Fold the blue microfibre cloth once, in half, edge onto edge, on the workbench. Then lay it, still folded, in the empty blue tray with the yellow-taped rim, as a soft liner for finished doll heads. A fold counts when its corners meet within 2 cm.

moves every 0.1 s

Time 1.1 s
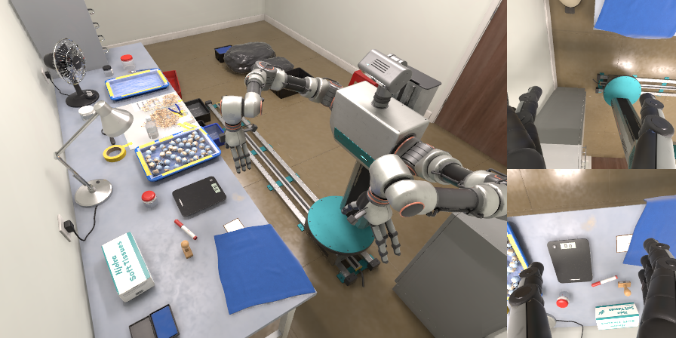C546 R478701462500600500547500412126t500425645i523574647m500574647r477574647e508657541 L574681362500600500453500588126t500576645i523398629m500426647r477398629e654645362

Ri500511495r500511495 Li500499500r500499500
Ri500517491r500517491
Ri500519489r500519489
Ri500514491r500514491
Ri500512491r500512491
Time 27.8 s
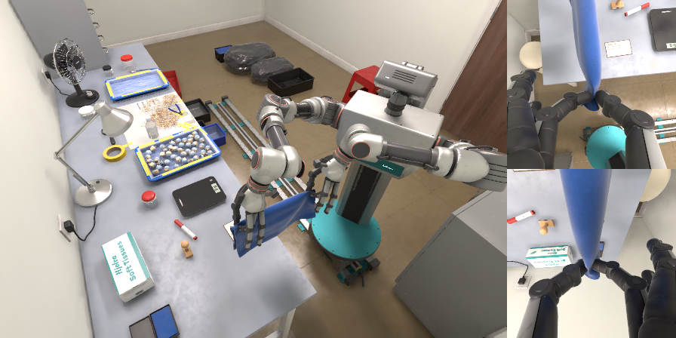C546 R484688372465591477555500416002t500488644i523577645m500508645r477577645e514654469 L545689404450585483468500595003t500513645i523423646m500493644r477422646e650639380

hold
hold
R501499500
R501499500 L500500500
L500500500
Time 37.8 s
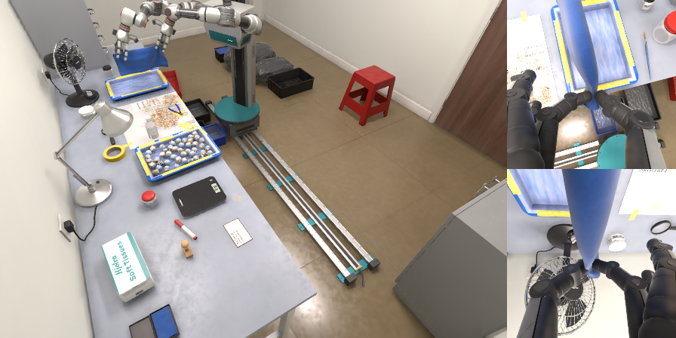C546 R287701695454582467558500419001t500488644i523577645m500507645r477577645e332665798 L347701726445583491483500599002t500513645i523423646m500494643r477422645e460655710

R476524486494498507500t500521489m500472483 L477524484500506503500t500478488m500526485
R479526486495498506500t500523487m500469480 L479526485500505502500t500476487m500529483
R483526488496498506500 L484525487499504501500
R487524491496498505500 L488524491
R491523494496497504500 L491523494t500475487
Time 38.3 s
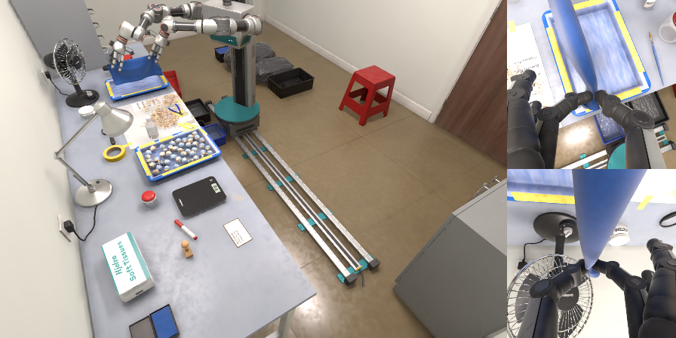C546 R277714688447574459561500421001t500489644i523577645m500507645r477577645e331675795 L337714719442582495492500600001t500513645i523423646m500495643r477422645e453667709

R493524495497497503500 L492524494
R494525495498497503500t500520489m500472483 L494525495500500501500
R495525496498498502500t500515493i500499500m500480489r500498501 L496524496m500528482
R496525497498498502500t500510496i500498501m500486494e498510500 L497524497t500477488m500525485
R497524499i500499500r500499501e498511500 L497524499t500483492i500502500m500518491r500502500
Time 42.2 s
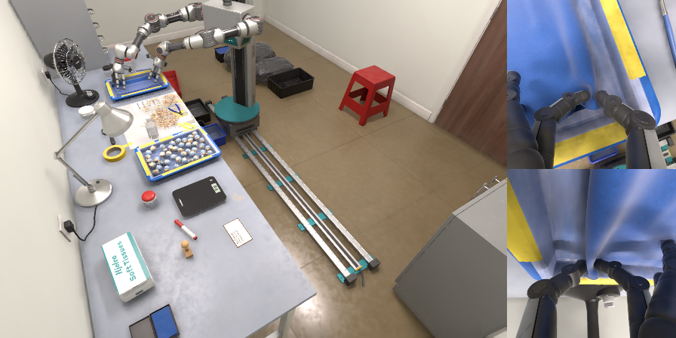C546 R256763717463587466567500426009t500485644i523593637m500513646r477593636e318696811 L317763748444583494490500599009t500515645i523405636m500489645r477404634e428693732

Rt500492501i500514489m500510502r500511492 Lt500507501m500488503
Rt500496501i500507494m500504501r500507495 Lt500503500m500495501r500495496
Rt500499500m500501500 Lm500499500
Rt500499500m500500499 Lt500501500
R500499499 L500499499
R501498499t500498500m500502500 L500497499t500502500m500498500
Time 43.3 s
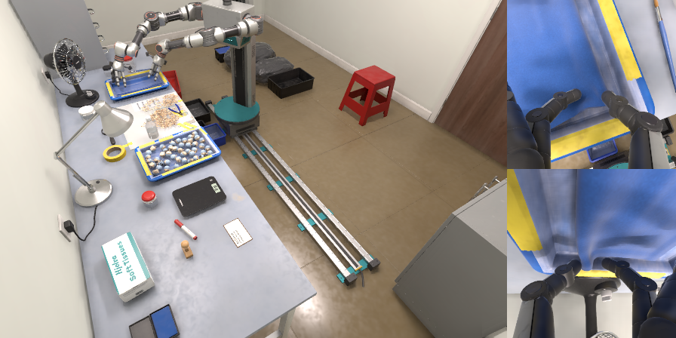C546 R258758717463586466567500426026t500477645i523603629m500521647r477601630e318692812 L318758747444583494490500599027t500523645i523398629m500479647r477397629e428690730

R509481501t500496500m500504500 L504482498500500499500t500504500m500496500
R511481501501501499500 L505481497
R514480500t500496500m500504500 L507480497500499499500t500504500m500496500
R517479500502501498500t500495500m500504500 L509478497501498498500t500505500m500496500
R519476501502502497500m500504500 L511477497501496497500m500496500
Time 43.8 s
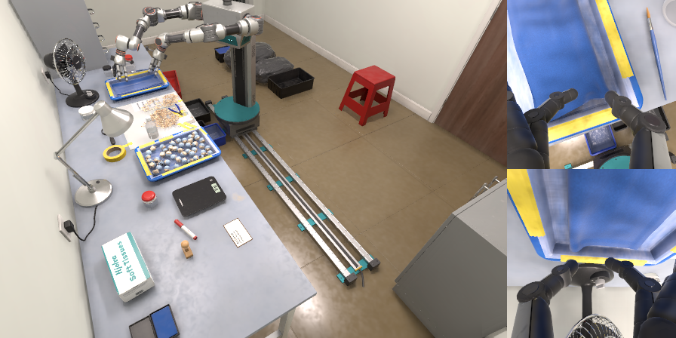C546 R265747717463587468566500425036t500472645i523603629m500526647r477601630e316685816 L321747746446584494488500599036t500528645i523398629m500474647r477397629e431682727

R523476501503503496500t500493500m500506500 L513475496500496497500t500507500m500494500
R526474501504503496500t500496500m500504500e504479499 L515474496500495497500t500504500m500497500
R528472501504503495500t500492500m500508500 L517473496501494496500t500508500m500492500
R530471501505503494500t500497500m500503500 L518471496502494495500t500503500m500497500
R533469501505504494500t500492500m500508500 L519469495501494494500t500508500m500492500
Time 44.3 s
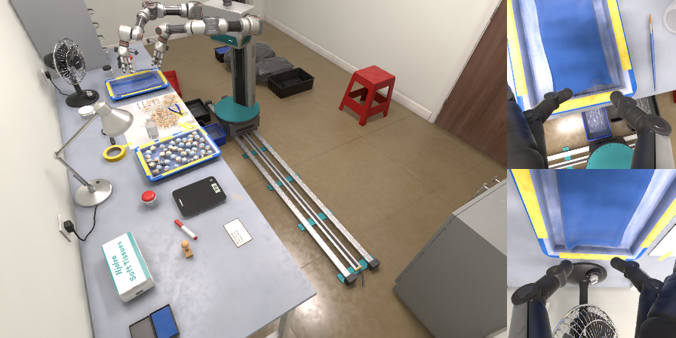C546 R279733718469592475562500422051t500465645i523603629m500534647r477601630e318675816 L330733744452587490478500598051t500535645i523398629m500466647r477397629e436671724

R528475501504504495500t500490500m500509500 L516475495501494495500t500510500m500491500
R515487500t500491500 L508487498t500509500
hold
R499502500501500499500
R499501500
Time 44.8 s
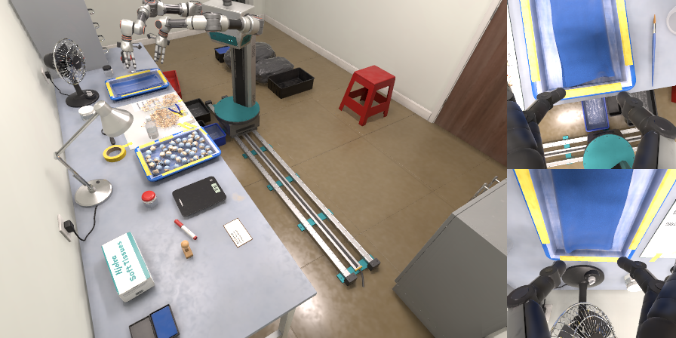C546 R286726718472594479559500419068t500456645i523603629m500542647r477601630e319671814 L334726742456589488473500596069t500544645i523398629m500458647r477397629e438666724

hold
hold
hold
R500500500 L500501499
L500501499
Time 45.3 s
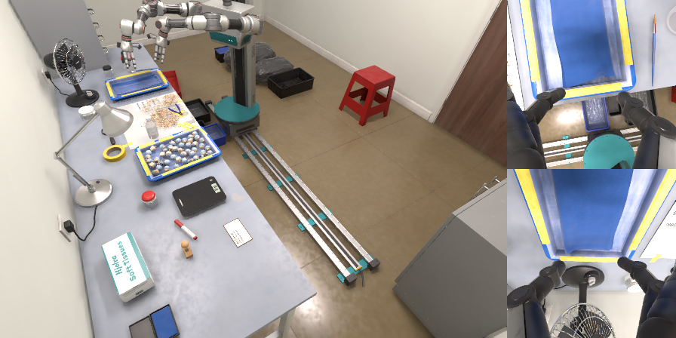C546 R287726718473594480559500419069t500456645i523603629m500543647r477601630e319671814 L334726742456589488473500596069t500544645i523398629m500458647r477397629e438666724

L500500499
hold
hold
hold
hold
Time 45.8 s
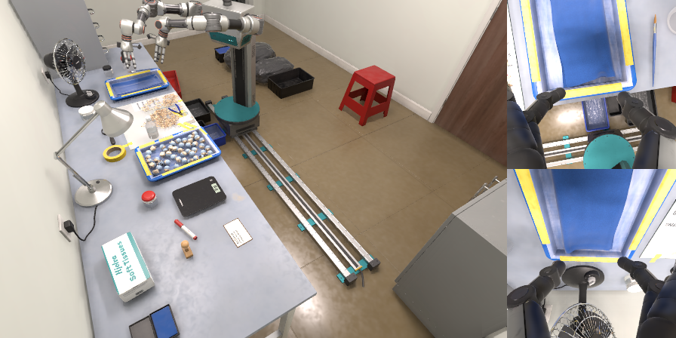C546 R287726718473594480559500419069t500456645i523603629m500543647r477601630e319671814 L334726742456589488473500596069t500544645i523398629m500458647r477397629e438666724

hold
hold
hold
hold
hold
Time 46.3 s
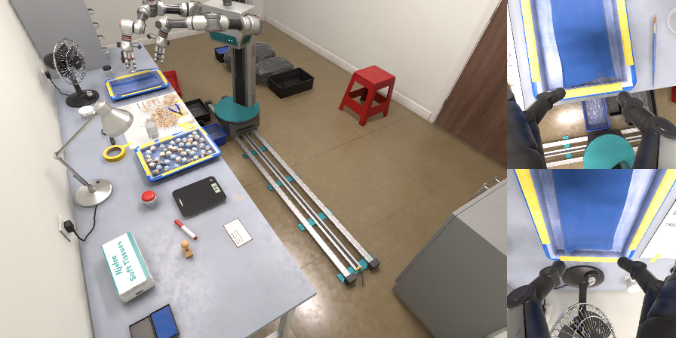C546 R287726718473594480559500419069t500456645i523603629m500543647r477601630e319671814 L334726742456589488473500596069t500544645i523398629m500458647r477397629e438666724

done
